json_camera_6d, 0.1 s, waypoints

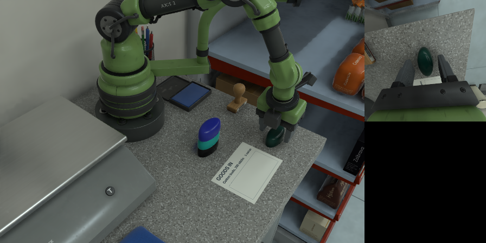R 230 17 804, 12 63 77, 78 42 -46, 54. Camera 578, 0 -75 -66
{"arm": {"position": [0.230, 0.017, 0.804], "rotation": [0.612, -0.658, 0.438, 0.781, 0.418, -0.464], "gripper": 0.054}}

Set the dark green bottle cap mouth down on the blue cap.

{"arm": {"position": [0.230, 0.028, 0.813], "rotation": [0.605, -0.656, 0.451, 0.787, 0.410, -0.461], "gripper": 0.053}}
